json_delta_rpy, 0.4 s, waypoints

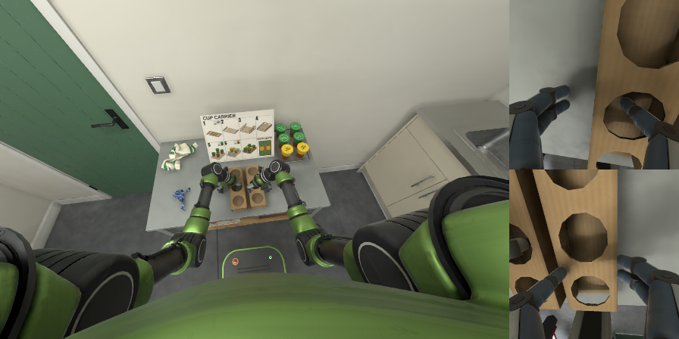R 470 -66 832, -1 11 -99, 5 -99 -11, 70, tips 0 -48 144, 12 39 145, -12 40 145. L 505 98 802, 0 8 -100, 4 -100 -8, 72, tips 0 46 144, 12 -43 145, -12 -42 145. Base. Head -6 60. Camera 97 -5 1716, 50 -5 -87, -10 -99 0

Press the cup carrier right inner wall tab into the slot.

{"right": {"position": {"x": -0.5, "y": -1.3, "z": 0.4}, "rotation": {"roll": 3.1, "pitch": 0.5, "yaw": 0.1}, "grip": 0.43, "thumb": {"thumb_x": 0.0, "thumb_y": 33.2, "thumb_z": -5.2}, "index": {"index_x": 0.0, "index_y": -8.5, "index_z": -1.0}, "middle": {"middle_x": 0.0, "middle_y": -5.6, "middle_z": -1.0}}, "left": {"position": {"x": -1.8, "y": 3.4, "z": -9.5}, "rotation": {"roll": 2.3, "pitch": 0.2, "yaw": 0.0}, "grip": 0.44, "thumb": {"thumb_x": 0.0, "thumb_y": -7.6, "thumb_z": 1.0}, "index": {"index_x": 0.0, "index_y": 0.2, "index_z": 0.0}, "middle": {"middle_x": 0.0, "middle_y": -0.3, "middle_z": 0.0}}, "base": {"forward": 0.0, "left": -0.1, "turn_left": 0.0}, "head": {"pan": -0.9, "tilt": -0.9}}
